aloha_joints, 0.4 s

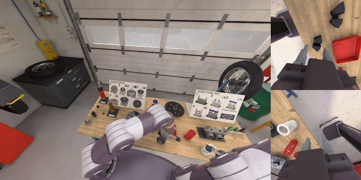R joints 59 14 32 121 0 13 47, 197 -421 180, 0 1 -100, -96 29 0, 40. L joints -52 46 29 81 0 23 117, 314 -141 77, 0 0 -100, 90 -44 0, 52. Torso joints 780. Base. Camera 22 15 880, 71 15 -69, 21 -98 0
[-0.915, 0.811, 0.511, 1.422, -0.005, 0.399, 2.040, 0.56, 1.037, 0.243, 0.563, 2.120, 0.007, 0.221, 0.821, 0.43, 0.780, 0.000, 0.000, 0.000]

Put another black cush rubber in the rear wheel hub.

[-0.908, 0.839, 0.511, 1.402, -0.002, 0.390, 2.021, 0.56, 1.037, 0.244, 0.563, 2.118, 0.007, 0.222, 0.821, 0.43, 0.780, 0.000, 0.000, 0.000]
